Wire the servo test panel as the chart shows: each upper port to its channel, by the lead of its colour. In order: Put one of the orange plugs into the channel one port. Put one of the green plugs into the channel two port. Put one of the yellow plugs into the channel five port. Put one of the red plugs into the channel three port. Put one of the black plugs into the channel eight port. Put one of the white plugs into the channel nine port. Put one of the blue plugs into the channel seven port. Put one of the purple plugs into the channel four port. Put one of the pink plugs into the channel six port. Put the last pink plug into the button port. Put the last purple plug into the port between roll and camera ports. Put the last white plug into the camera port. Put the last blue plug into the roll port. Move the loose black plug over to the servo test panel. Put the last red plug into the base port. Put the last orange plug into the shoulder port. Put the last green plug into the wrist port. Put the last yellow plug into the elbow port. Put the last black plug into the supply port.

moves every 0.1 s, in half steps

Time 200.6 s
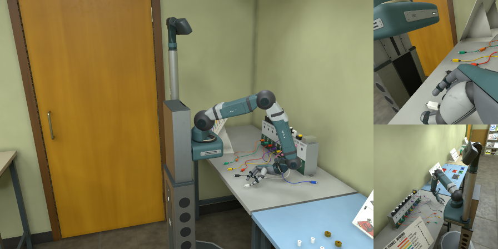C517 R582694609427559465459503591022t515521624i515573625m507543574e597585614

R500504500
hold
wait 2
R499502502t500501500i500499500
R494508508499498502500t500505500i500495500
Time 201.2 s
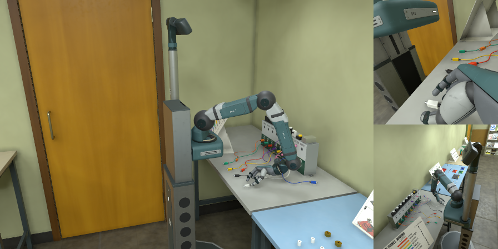C517 R582694609427559465459503591022t515521624i515573625m507543574e597585614

R488518514499496502500
R490524515499496502500t500505500i500495500
R492524512499498502500t500504500i500495500
R495520506t500504500i500495500
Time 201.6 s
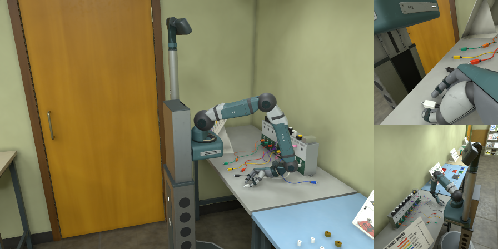C517 R580699612427557463457503590013t515527624i516567626m507543574e599589616

R497516501500500500500t500502500i500498500
Rt501510497i501490497m500500499
Rt502522492i503479492m500500497
Rt504534485i506467484
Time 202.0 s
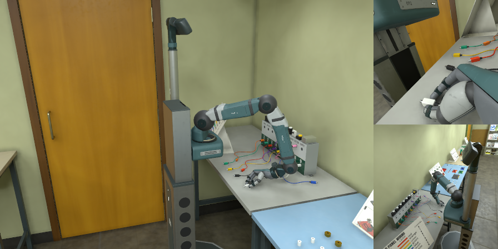C517 R580701612427557463457503590000t516535622i516558623m507543573e600591616

Rt503530486i505472485m500500497
Rt502522491i504478490m500500497
Rt501514495i502486495m500500497
Rt501509497i501490497m500500497
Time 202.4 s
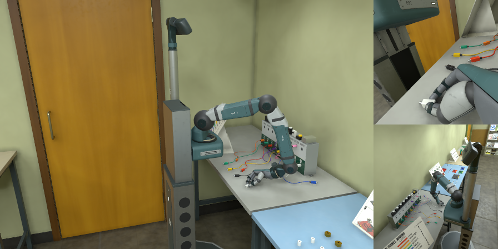C517 R580701612427557463457503590000t516538622i516556623m507543569e600591616

Ri502490496m500500497
Ri502489495m500500497
R502496501t501514496i502486495m500500497
R502488501
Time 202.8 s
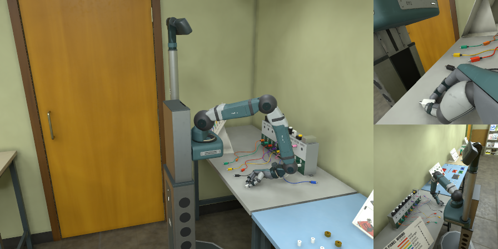C517 R580701612427557463457503590000t516537623i516557624m507544566e600590616

R503476504498500499500m500500497
R505464507494500499500
R511452514481504497500
R519442521463512493500t502517493i503483493m500501499
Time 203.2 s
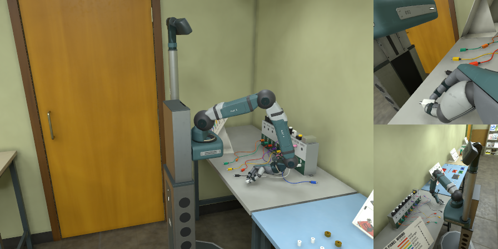C517 R581693613427556459457510590000t515536624i516557625m507544563e598583619

R522438524452520489500t503521491i504479490
R523440525448526488500t503525489i505475488
R524446523448530488500t504528487i506472486
R524452523449534486500t505531484i506469483
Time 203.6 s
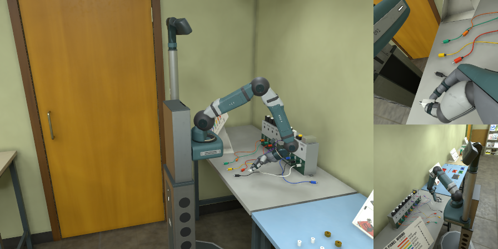C517 R586680619424545453476548585000t515537623i516557624m507545563e591568626

R523456521453536483500t505534481i507466480
R522460518455538482500
R522462518457542483500
R522462518460544482500
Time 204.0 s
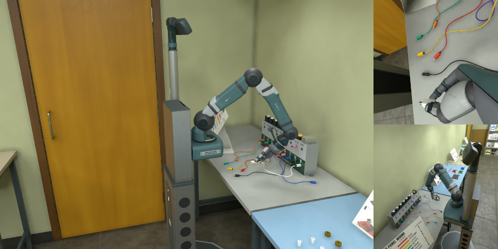C517 R591670624417540462507576565000t515537623i516557624m507545563e583558630

R522464518462546481500
R522466518463548479500
R522468518468550479500
R522468518470550479500
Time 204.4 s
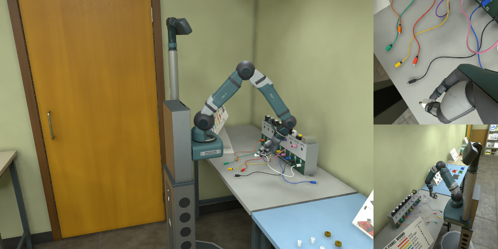C517 R596663629413545481537586534000t515538623i516557624m507545563e573549632

R522470518472552479500
R522472518475554479500
R521472520478554478500
R522474522480554477500
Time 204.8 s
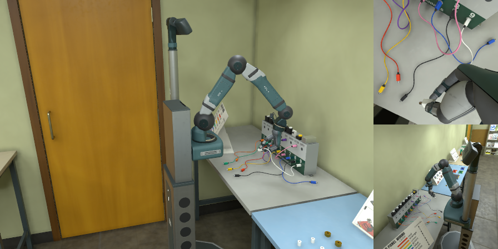C517 R601657634419558505558581498000t515538623i516557624m507545563e563542635

R522476522483556476500
R522478522486556475500
R522480524489556477500
R523482525492558476500
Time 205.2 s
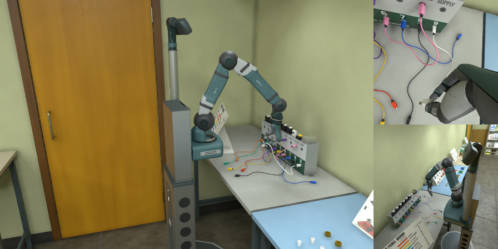C517 R607653641438573529563568463000t515538623i516557624m507545563e552537637

R526486529495558473500
R525490530500556473500
R525494530504556475500
R527498531506558474500t505530485i506469482
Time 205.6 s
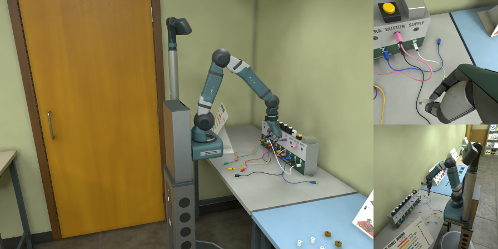C517 R614651648471583548553556436000t515538623i516557625m507545563e544534639

R526504533511556474500t505524489i505474487m500501499
R525510535513554473500t504518493i504480491
R527516536518554473500t503513496i503484494
R529522537522554473500t503518493i504481492
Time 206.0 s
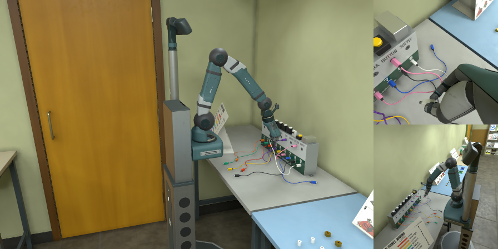C517 R621653656510579561534555423000t516536623i516557624m507546562e541534640

R530528538526552475500t503523490i505478489m500500501
R532534538529550477500t503527488i503474487
R537538538534550477500t505530485i502470483
R544542538538548478500t506533483i507468482
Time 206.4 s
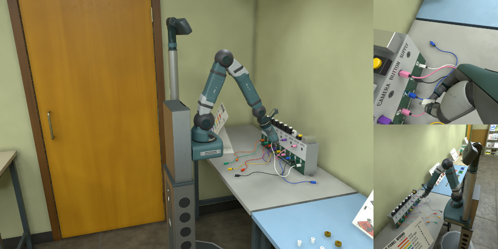C517 R630659664548559565515567428000t515536623i516557624m507546562e550536644

R547538535535540484500t506535481i507467480
R547530528529530487500
R539520520520520492500
R532510512
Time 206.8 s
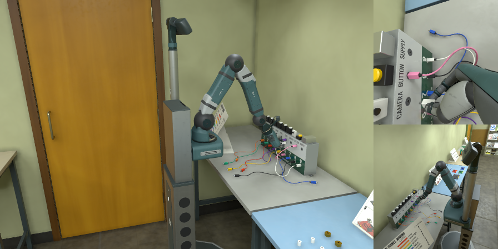C517 R641665670568540562507580441000t516537623i516557624m507546562e564543648

R521506506t505531484i506469482
Rt504525489i505475487m500500499
Rt503518493i503481492m500500498
Rt503514495i502485494m500500499
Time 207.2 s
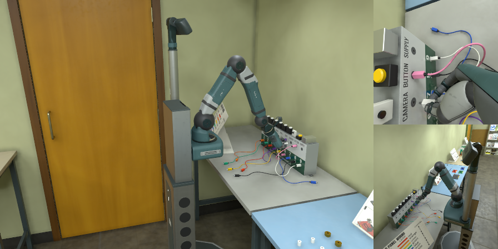C517 R644666671568539562507581441000t516537623i516557624m507546562e566544649

hold
Rm500500501
R504498500501502498500
R509496500504504497500
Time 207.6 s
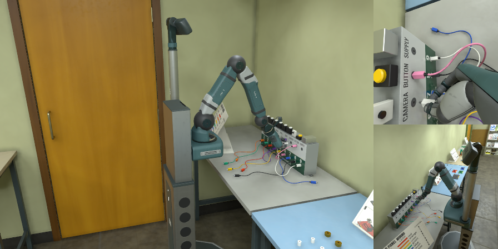C517 R644665671569539561507581442000t517536624i516557625m507546562e566544649

R511496501504504497500
R510498503
R510500503
R510500503
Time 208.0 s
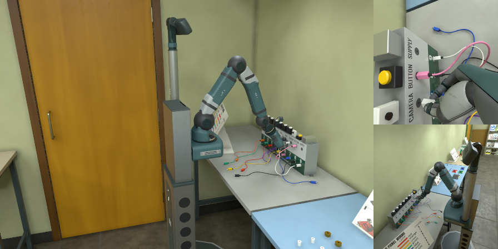C517 R646665672570537561507582443000t517536624i516557625m507546562e567545649

R512500504
R513500504t502519493i504481492
R515500505t503523490i505477489
R517498506t503526488i504474486
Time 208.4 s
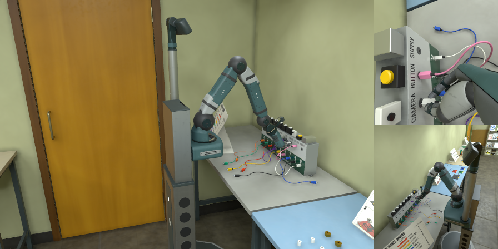C517 R648665672570537561506582443000t515537623i520557625m507546562e567545649

R516496508t505529486i502470483
R516496508t508532483i507467481
R518496509501500498500t508533482i507466480
R517494511t509533482
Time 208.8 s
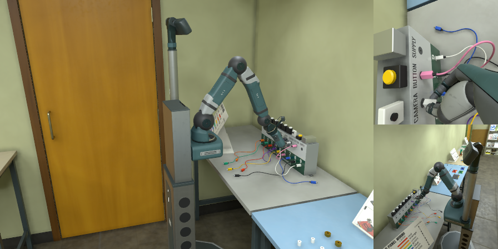C517 R649665672570537561506582443000t514538623i516557624m507546562e568545649

hold
R513498506
R513500504
R514502503
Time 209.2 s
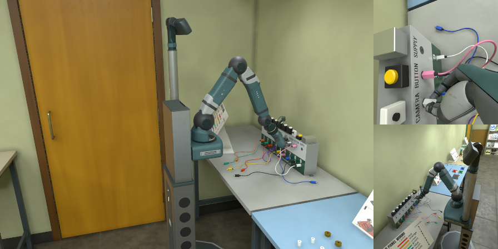C517 R649665673570537561506582443000t514538623i516558624m507546562e568546650

R514502503
R515500505500500500500
R515498505
hold
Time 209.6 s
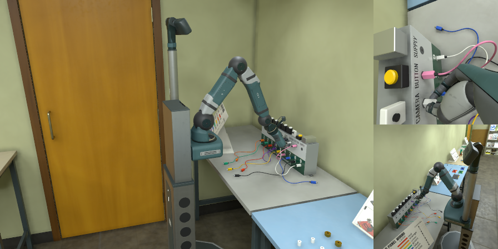C517 R649665672570538561506582443000t514538623i516557624m507546562e568546650

hold
R509500504t506524489i505474487
R503502504t502507498i501492498
Rt500499500i500501500
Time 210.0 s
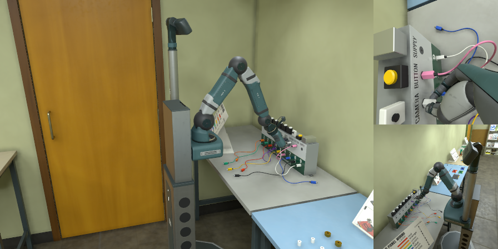C517 R649665672570537561506582443000t514537623i516558625m507546562e568546650

R504500502t500497500i500503500
Rt500494500i500505500m500500501
Rt501490500i500509500m500500502
Rt501491501i499509500m499499505
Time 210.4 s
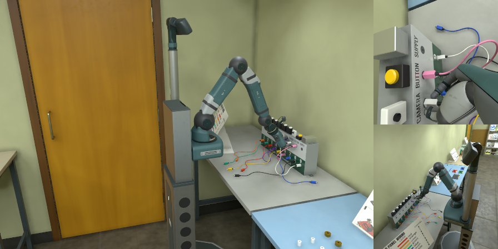C517 R650665673570537561506582443011t514529623i516565625m507545563e568546650

Rt501495501i499504500m499497508
R495498497m499498508
R480488486500502500500i500499501m500499507
R469476469498502499500m500501504
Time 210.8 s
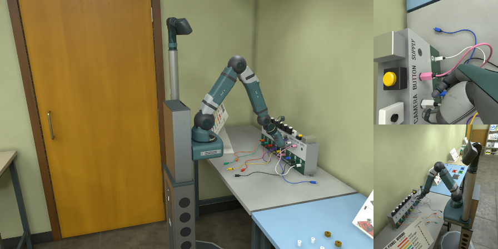C517 R647663671571537560506582443015t515526624i515568625m506543572e566545649

R467462445491500500500m500500502
R475456425483496503500m500501501
R493458411475490505500
R510466404470484507500
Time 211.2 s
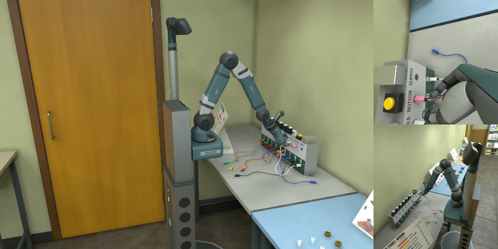C517 R643655654567547558507573432015t515526624i515568626m506544574e555538642

R523480400466478510500
R528498398465474512500
R528524402466470514500
R528548413467464517500
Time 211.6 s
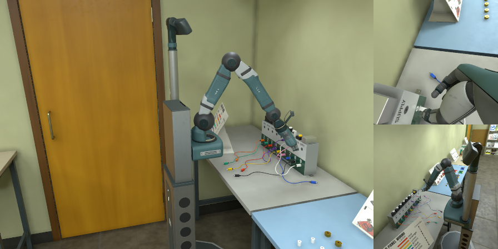C517 R648657634549567556518555418015t515526624i515568626m506544574e557539636

R523570431469458518500
R518586451472454515500
R513596469475452514500
R510600480478452513500
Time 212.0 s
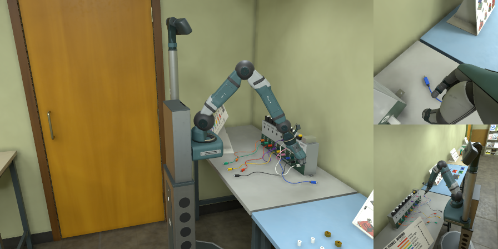C517 R651677625520583552541541419015t515526624i515568626m506544574e573549630

R507598490483458512500
R504590496487468509500
R501572498493480505500
R498550499497490501500
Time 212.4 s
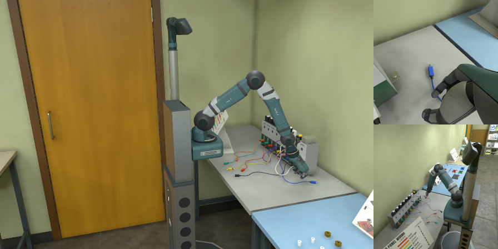C517 R651695625504588548555538426015t515526624i515568626m506544574e586562627

R500532500
R499522497500500500500
R498510486498500499500
R495506478497498501500i499502500
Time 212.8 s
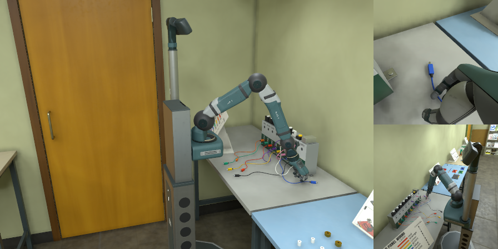C517 R651699623504588547557537426013t515526624i516563625m506544574e589565626

R493504470495494502500i498505500
R494502463495492502500i498506501
R492500462494490504500i498508501
R489500463494490504500
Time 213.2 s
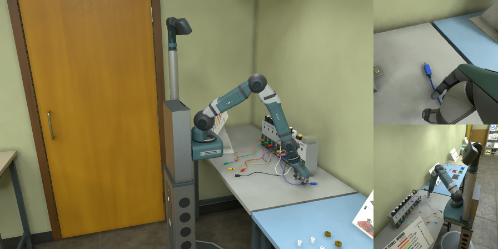C517 R649699615499590543561534428013t515526624i515564624m506544574e588565622

R491502469495494502500i498509502
R493502479i499509502
R497500496498498499500
R503496508500496500500i499509502
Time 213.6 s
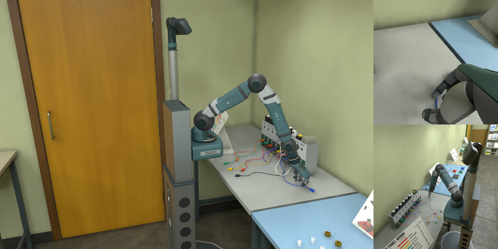C517 R648698612498591541563533429014t515526624i515567625m506544574e587565620

R504488509500496500500i499509501
R503480504496492498500
R503476499489478495500i500499500
R504474496481464493500t500495500i500500499
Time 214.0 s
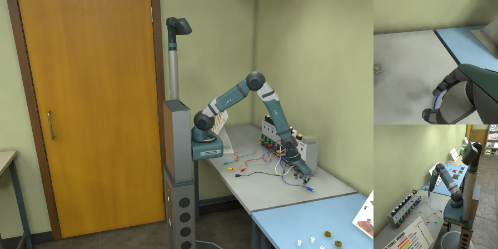C517 R649694612496594535572527436018t515526624i514573626m506544574e585562621

R506476496476454490500i500499499
R507478495470450488500
R507482495468448488500
R507486495465450489500
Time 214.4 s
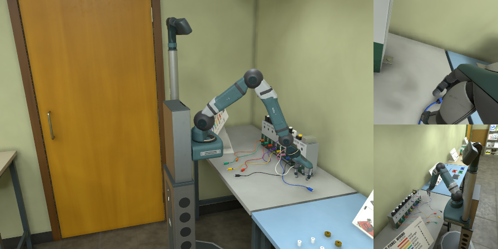C517 R650690610495599510593508464022t515522624i515573625m506544574e583559622

R506488492463450488500
R506490492462452490500
R506492492460454491500
R507496490458454490500
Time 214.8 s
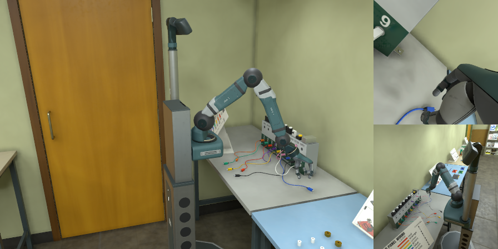C517 R652688607505598480600495500022t515521624i515573625m506544574e582558623

R507498490456456489500
R505502489455458491500
R506506487453458492500
R508508488453460492500
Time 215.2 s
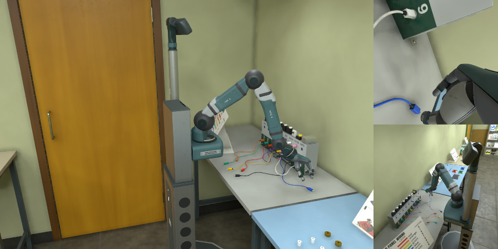C517 R654688603522585452594495534022t515521624i515573625m506544574e584560623

R507516490453464492500
R508520493457468492500
R504522500470478494500
R500518504484488496500
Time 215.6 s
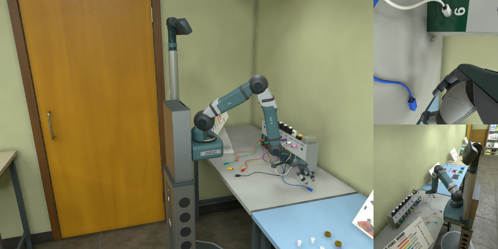C517 R656692602537568437585502553022t515521624i515573625m506544574e589567623

hold
R500502500498498499500
hold
hold
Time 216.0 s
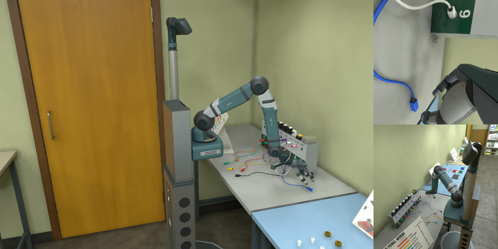C517 R656692602539567436584503554022t515521624i515573625m506544574e590568623

R497514492501504498500t500505500i500495500
R496526487503506495500
R497532487504506493500
R497532492503504495500t500504500i500495500
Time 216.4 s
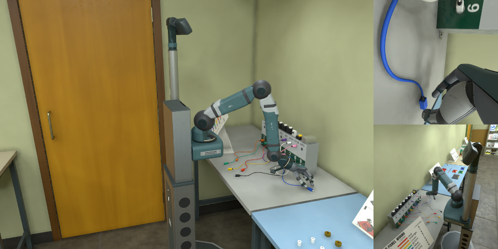C517 R656698600539567436586499551015t515526624i515568625m506544574e593573621

R500526496i500495500
R501518498t500503500i500495500
Rt500503500
Rt502504500i501495499
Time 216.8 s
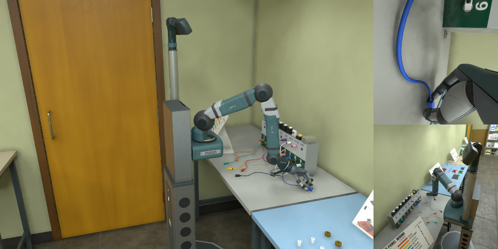C517 R656701599539566436586498550010t514529624i515564626m506544574e595577620

Rt503519494i503480493m500500498
Rt505532487i506467485m500500497
Rt506535482i507466481m500500497
Ri507469482m500500497
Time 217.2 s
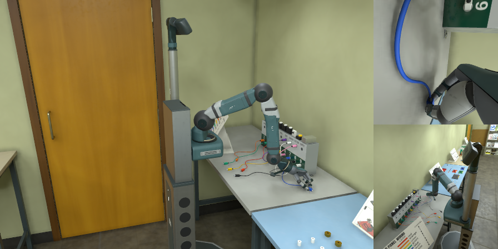C517 R656701599539566436586498550000t515536622i516556623m506544571e595577620

Rm500500497
Rt505532484m500500497
Ri507469482m500500497
hold
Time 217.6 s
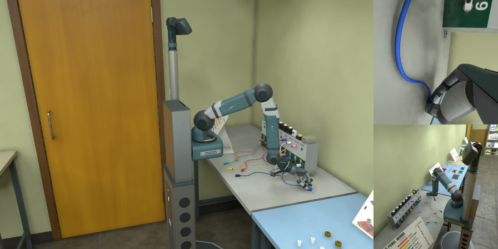C517 R656701600539566436586498550000t514536623i516556623m506544568e595577620

R495494502m500500497
R491486504
R482476509t505530485i506471484m500500497
R468470515500498504500t504523490i505477489m500500497
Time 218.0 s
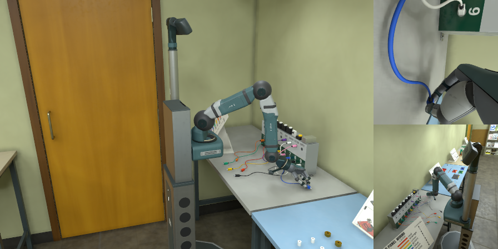C517 R652697601539567436586498551000t514536623i516556624m507544565e593574621

R449464526499494515500t503516494i503483493
R431460535498490526500t502512496i502487495m500501498
R421462541498488535500t503516494i503483493
R418466544498484539500t503520492i504479491
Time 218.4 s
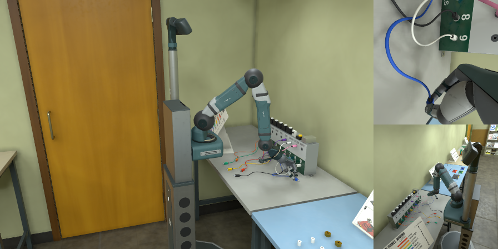C517 R637689609530573438580516558000t515536623i516557624m507545562e584559626

R416470548497482541500t504524489i505476488
R417472550498478544500t504528487i505473485
R417476555497474546500t505531485i506470483
R419480560496470543500t505533483i507469481
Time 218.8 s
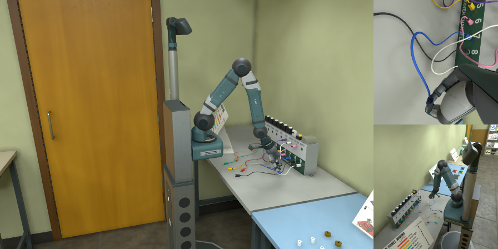C517 R618684621517578440559540570000t514536623i517556624m507545562e570546632

R426486568496466540500t506534483i506467481
R435492577496460536500
R455494590494452530500
R474494601493446523500
